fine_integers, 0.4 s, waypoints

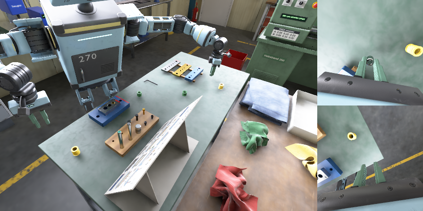R 404 -341 152, 0 0 -100, 6 -100 0, 22. L 388 700 48, 0 0 -100, 75 -66 -1, 21. Base. Camera 1017 -244 660, -59 45 -67, 57 82 4
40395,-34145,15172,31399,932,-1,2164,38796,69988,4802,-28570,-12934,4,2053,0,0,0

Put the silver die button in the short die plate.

40370,-34173,15160,31402,932,2,2164,38238,61870,8393,-28736,-12606,40,0,0,0,0
